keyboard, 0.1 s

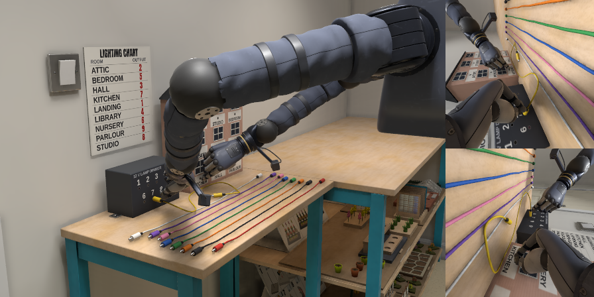R -55 377 1367, -69 61 39, -50 -1 -87, 0, tips 13 43 124, 17 50 125, 6 45 63, -10 43 56, -22 42 51. L -152 372 1173, -65 64 42, -54 0 -84, 0, tips 8 -49 121, 18 -44 123, 6 -44 69, -9 -40 60, -21 -39 55. Base. Camera 1199, 0 21 98, 100 1 0

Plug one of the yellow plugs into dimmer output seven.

L> d1 s1 thumb 0 7 1 index -1 -7 1
